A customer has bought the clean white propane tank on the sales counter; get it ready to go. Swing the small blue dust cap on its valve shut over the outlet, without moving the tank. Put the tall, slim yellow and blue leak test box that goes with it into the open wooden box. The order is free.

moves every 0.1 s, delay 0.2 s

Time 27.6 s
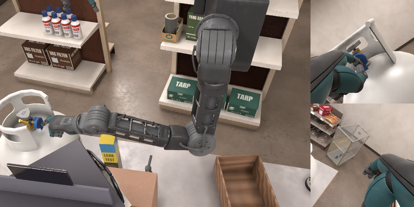C546 R430617486500600500402500519096t515488623i521606624m504606625r487607622e493584564 L410698405459591508590541483000t533422595i529386620m506460564r490462559e536694397

L533499507499497492500e521497488
L536501511499497491500
L538503515499497489500
L538504516499497488500e519497498
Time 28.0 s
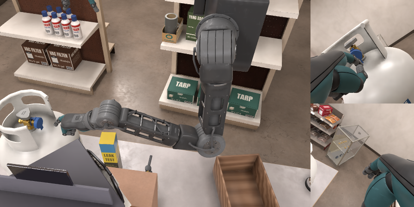C546 R430617486500600500402500519096t515488623i521606624m504606625r487607622e493584564 L424698408469595505594532486000t533422595i529389621m506460564r490462559e545693394

L536506516498497488500e516495490
L532508516498497488500e513496493
L527511515499497489500e508500502
L522512512500497489500
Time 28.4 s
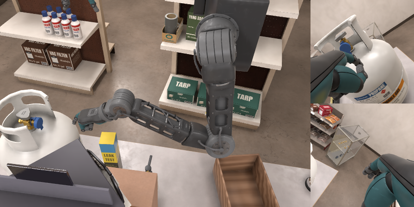C546 R430617486500600500402500519096t515488623i521606624m504606625r487607622e493584564 L439701414484599502598516490000t533422595i529389621m506460564r490462559e552692393

L517512509499497491500
L512511507499498492500
L508509504499499494500
L504507501500499496500
